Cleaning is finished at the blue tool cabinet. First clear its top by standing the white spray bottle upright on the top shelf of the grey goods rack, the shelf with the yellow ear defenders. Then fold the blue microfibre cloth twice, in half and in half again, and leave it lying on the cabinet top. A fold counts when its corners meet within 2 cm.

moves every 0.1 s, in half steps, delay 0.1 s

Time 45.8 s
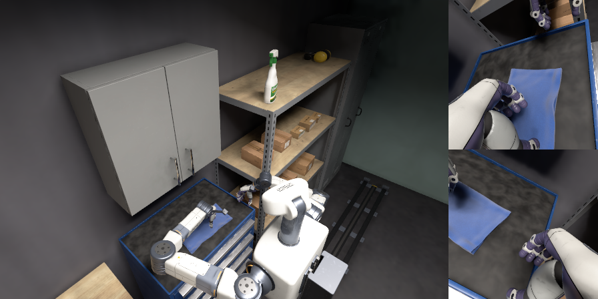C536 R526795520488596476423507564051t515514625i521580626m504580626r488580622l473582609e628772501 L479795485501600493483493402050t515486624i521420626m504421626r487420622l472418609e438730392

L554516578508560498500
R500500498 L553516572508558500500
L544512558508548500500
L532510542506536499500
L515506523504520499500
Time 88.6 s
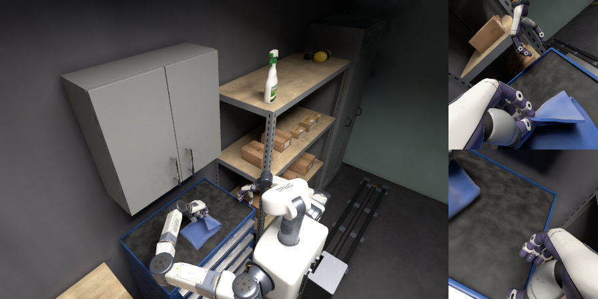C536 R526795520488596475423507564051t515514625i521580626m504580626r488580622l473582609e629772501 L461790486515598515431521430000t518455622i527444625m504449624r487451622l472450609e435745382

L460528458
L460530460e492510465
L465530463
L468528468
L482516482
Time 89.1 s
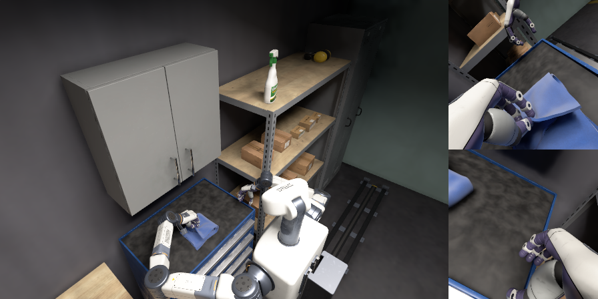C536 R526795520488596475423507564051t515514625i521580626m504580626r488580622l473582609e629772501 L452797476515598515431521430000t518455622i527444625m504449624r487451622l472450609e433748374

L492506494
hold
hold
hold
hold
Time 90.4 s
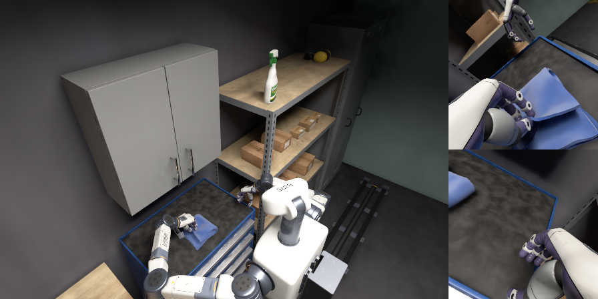C536 R524796517485597480422501563051t515514625i521580626m504580626r488580622l473582609e630774500 L449799474515598515431521430000t518455622i527444625m504449624r487451622l472450609e433749372

R464508432527494521500
R464508432527494521500
R462508433528492522500
R462508433530492522500
R464508432530494522500
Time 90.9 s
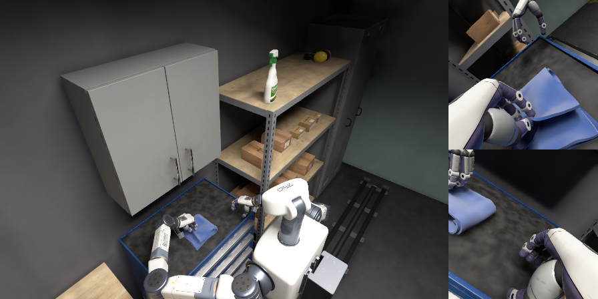C536 R513798499465594504422468554051t515514625i521580626m504580626r488580621l473582609e628790485 L449799474515598515431521430000t518455622i527444625m504449624r487451622l472450609e433749372

R464508432528494522500
R465508436527494521500
R466508440527494521500
R472508449522494517500
R479506462515496513500
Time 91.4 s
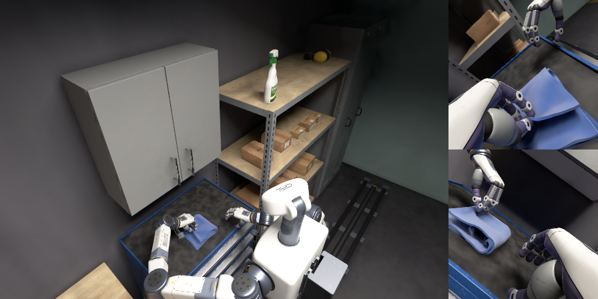C536 R504799483447581524428442538051t515514625i521580626m504580626r488580621l473582609e625802463 L449799474515598515431521430000t518455622i527444625m504449624r487451622l472450609e433749372

R489504480508498506500
hold
hold
R500500502
hold
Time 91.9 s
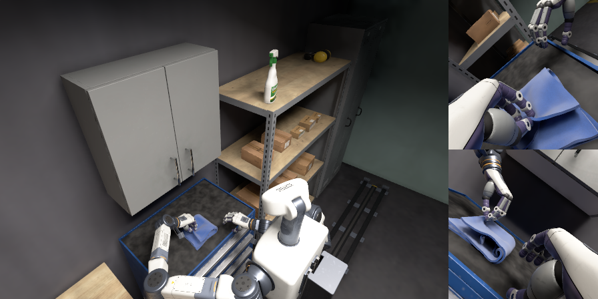C536 R501800479444578527430437534051t515514625i521580626m504580626r488580621l473582609e625804460 L449799474515598515431521430000t518455622i527444625m504449624r487451622l472450609e433749372

L502486500502500498500
L505462503503500495500
L510444510507500494500
L518436516509500494500e496480501
L526440525508500492500e498480511
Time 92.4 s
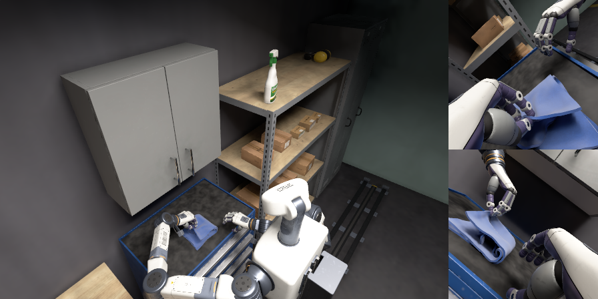C536 R501800479444578527430437534051t515514625i521580626m504580626r488580621l473582609e625804460 L451792475517597518432525431000t518455622i527444625m504449624r487451622l472450609e433748372

L535444535508500490500
L545452543508500490500
L548458551508500492500
L553468554507500494500
L556478557505500495500e515492550
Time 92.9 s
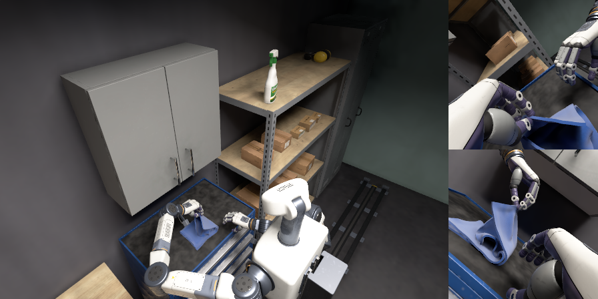C536 R501800479444578527430437534051t515514625i521580626m504580626r488580621l473582609e625804460 L461778485525594525434535433000t518455622i527444625m504449624r487451622l472450609e434745378

L556488559
L554498559502500498500
L556508559502500500500
L554516559500500502500
L552524558498500502500e534498558
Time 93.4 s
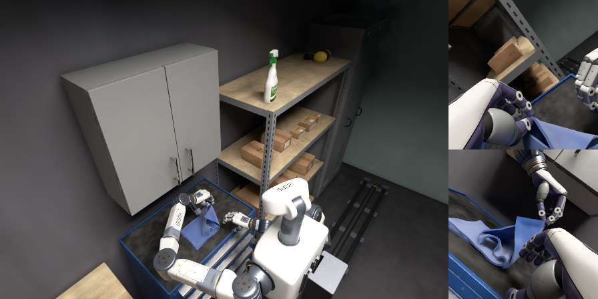C536 R501800479444578527430437534051t515514625i521580626m504580626r488580621l473582609e625803459 L476776501527592527435538434000t518455622i527444625m504449624r487451622l472450609e440744393

L549532555497500505500
L544538550495498507500
L539544547492498508500
L534548542492500508500
L528548535492500510500
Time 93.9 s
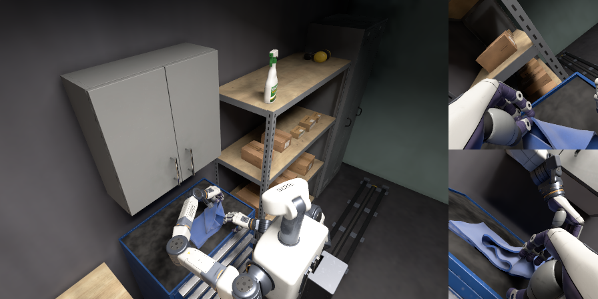C536 R501800479444578527430437534051t515514625i521580626m504580626r488580621l473582609e625803459 L488785514523595523434532432000t518455622i527444625m504449624r487451622l472450609e450745409

L525546527492500510500
L520542524492500510500
L517540521494500508500
L517542519494500508500e538504530
L514542517494500508500e537500529
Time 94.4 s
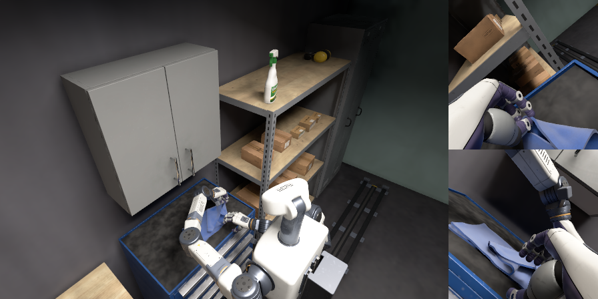C536 R501800479444578527430437534051t515514625i521580626m504580626r488580621l473582609e625803460 L494797522516598515431522431000t518455622i527444625m504449624r487451622l472450609e461747419

L512538516494500508500e539502528
L509530512494500508500e535506521
hold
hold
hold
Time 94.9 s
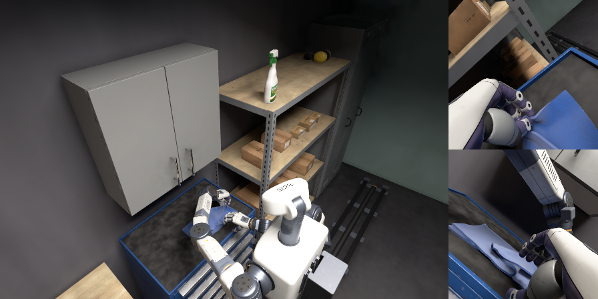C536 R502800479444578527430437534051t515514625i521580626m504580626r488580621l473582609e625804460 L496806525510599510430514430000t518455622i527444625m504449624r487451622l472450609e470748425

hold
hold
R522502517500496500500 Lt502474486i493518493
R545504535500492500500 L502496502t500485492i494511495m500500498r499494500l499494501
R565504551500488500500 L503494503t498508500i494494499m500488500r500484501l498484502
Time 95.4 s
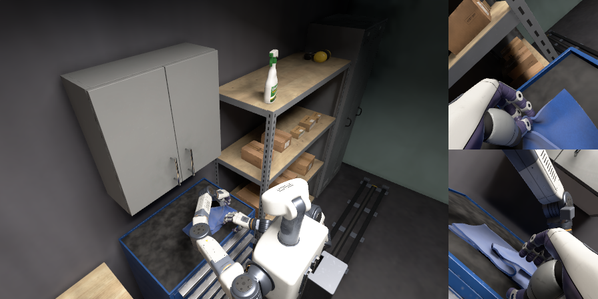C536 R503800480443578527430437533051t515514625i521580626m504580626r488580621l473582609e627802461 L496805525510599510430514430000t518455622i527445625m504449624r487451622l472450609e470748425

R577504559500486500500 L505494503t498524502i496484500m500482501r499474501l500477500
R582502564500486500500 L502494502t499529503i499481500m500478502r501482500
R582504562500486500500 L500494502t499520502i499486501r501492498
R577504560500486500500 L498490500t499507500i499495500m500493500r501496499l501494499
R575504559500486500500 L498484498t500501500m500499500
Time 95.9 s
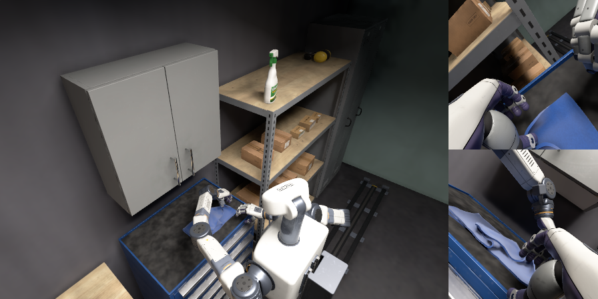C536 R522801495441578520426437525051t515514625i521580626m504580626r488580621l473582609e651775474 L497804526510599510430514430040t515481624i522425625m504426625r487427622l472426610e470747426

R562502549500490500500 L497472497
R545500535502492500500 L496464491500502500500
R525500519 L489466478500508500500
L482476465500516500500
L472488449500524500500e461494472
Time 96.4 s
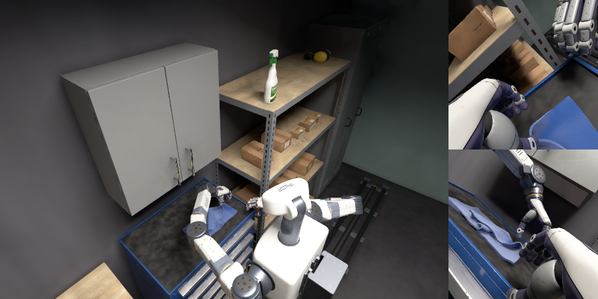C536 R537801506439578514424437517051t515514625i521580626m504580626r488580621l473582609e661756476 L495797523510599510428514432042t515482624i521425625m504425625r488424622l472422609e466744424

L467498434498530500500
L462504424498536500500
L462504421498538500500
L459504419498538500500
L460504421498538502500e465496465
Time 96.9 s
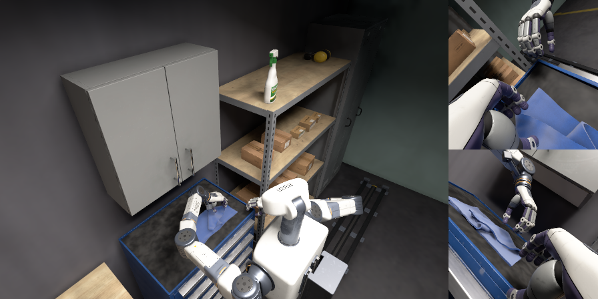C536 R537801506439578515424437518051t515514625i521580626m504580626r488580621l473582609e661757476 L486796504511599506411513457042t515482624i521425625m504425625r488424622l472422609e453745412

L460504421498538502500
L462502424496536501500
L469504435496530501500
L477502452498524500500
L488502474498514500500
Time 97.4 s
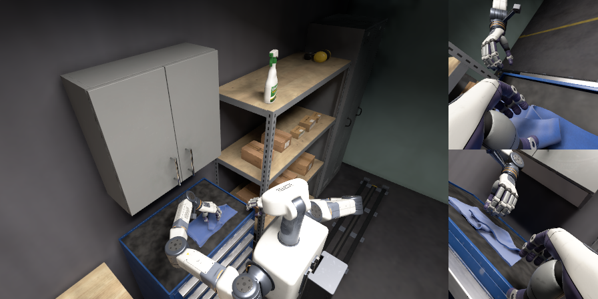C536 R536801506439578515424437518051t515514625i521580626m504580626r488580621l473582609e661757476 L477796486511599502402511483042t515482624i521425625m504425625r488424622l472422609e447745405

hold
R500500502
hold
hold
L497518505t500496500i500501500m500501500r500503500l500503500
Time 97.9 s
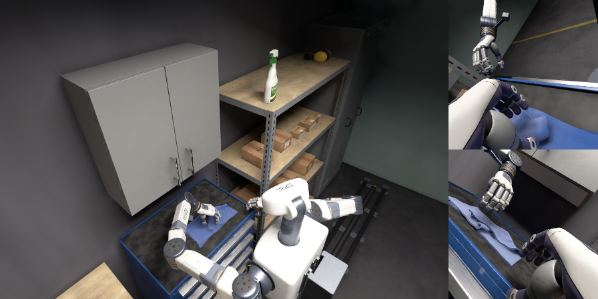C536 R537801506439578515424437518051t515514625i521580626m504580626r488580621l473582609e661757476 L476797483510599501401510489042t515482624i521425625m504425625r488424622l472422609e446745404

L494536510t500490499i500505500m500503500
L496540509t500496500i500502500m500501500
L499532506t501491498i500505499m500504499
L502528502t500504500i500499500m500501500e505506503
L502524500
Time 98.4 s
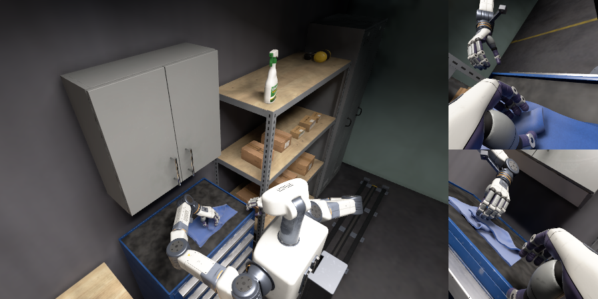C536 R536801506439578515424437518051t515514625i521580626m504580626r488580621l473582609e661757476 L475805485511599501401511489029t516473623i521430625m504428625r488427622l472425609e449749406

L500514500
Lm500499500
hold
hold
L500502500t500496500i500505500m500504500r500505500l500506500
L500504500
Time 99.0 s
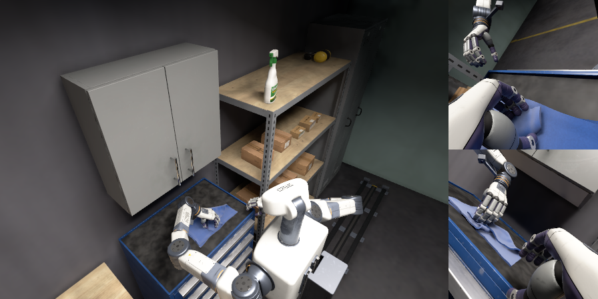C536 R537801506439578515424437518051t515514625i521580626m504580626r488580621l473582609e661757476 L475807485510599501401510489036t515479624i521427625m504428625r488427622l472425609e449749406

Li500505500m500504500r500506500l500506500
L500502500t500497500i500505500m500505500r500506500l500505500
Li500505500r500506500l500505500
Lt500497500i500505500m500505500r500506500l500505500
Lt500497500i500505500m500505500r500506500l501505500
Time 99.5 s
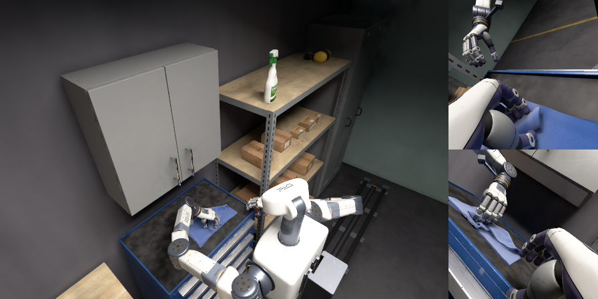C536 R537801506439578515424437518051t515514625i521580626m504580626r488580621l473582609e661757476 L475807485510599501401511489025t515474624i521435625m504434625r488436622l472434609e449750406

Lt500496500i500505500m500505500r500506500l501505500
Lt500496500i500505500m500505500r500506499l500505500
Lt500496500i500506500m500505500r500506499l500504500
Lt499496500i500506500m500505500r500506500l500505500
Lt499495500i500507500m500505500r500505500l500505500
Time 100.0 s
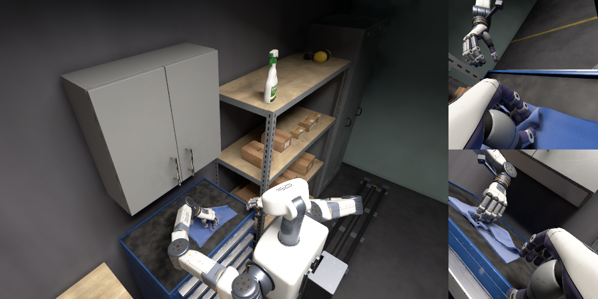C536 R537801506439578515424437518051t515514625i521580626m504580626r488580621l473582609e661757476 L475807485510599501401511489013t516470624i521443626m504441626r488445622l472442609e449750406

Lt500494500i500507499m500506500r500505500l500505500
Lt500493500i500508498m500506500r500505500l500505500
Lt500496499m500507499l500504500
Lt500497499m500508499
Lt500486497i499507498m500504498
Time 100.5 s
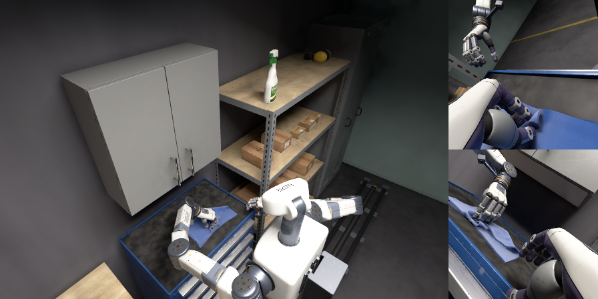C536 R537801506439578515424437518051t515514625i521580626m504580626r488580621l473582609e661757476 L475807485510599501401511489007t515469626i522448626m504447627r487452622l472450609e449750406

L500500500t502472491i498513495m501506496r500501499
L500488502500498500500t504461483i497520491m501510494
L503474505500496500500t505460480i497523489m501512493
L511466514500490502500t505461481
L517464521499486504500m503511494
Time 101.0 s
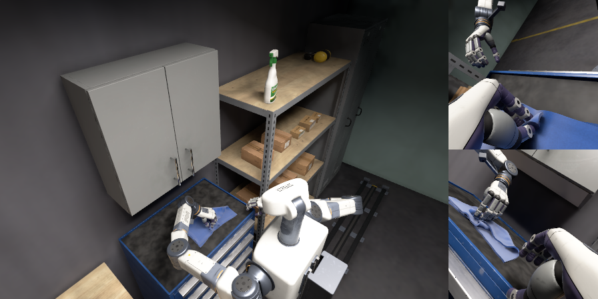C536 R536801506439578515424437518051t515514625i521580626m504580626r488580621l473582609e661757476 L475805485510599501401510488002t515466625i522449626m502448626r487453622l472451609e449749406

L520466524499484504500t505461481
L519472522499484504500
L511482514500490502500m500512494
hold
L500500500
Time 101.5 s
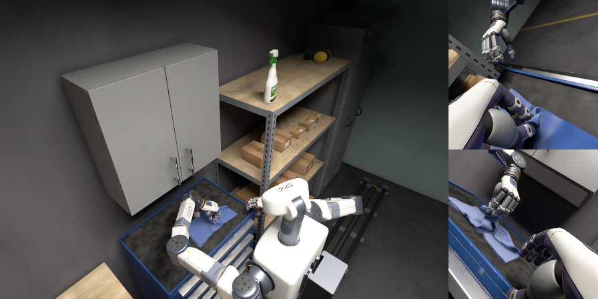C536 R537801506439578515424437518051t515514625i521580626m504580626r488580621l473582609e661757476 L480797490507600501403507476002t515466625i522448626m503448626r487453621l472451609e448744407

Lt505460481
hold
hold
L503488514502492498500
L505474530503484493500
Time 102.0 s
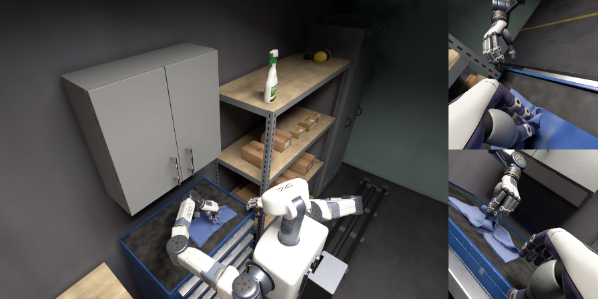C536 R537801506439578515424437518051t515514625i521580626m504580626r488580621l473582609e661757476 L480797491507600502403507475002t515466625i522448626m501449626r487453621l472451609e448744407

L507466539502480491500e509486512
L508464543504478491500e507484513
L513468546505476493500
L513474548505474493500
L513480548503472493500
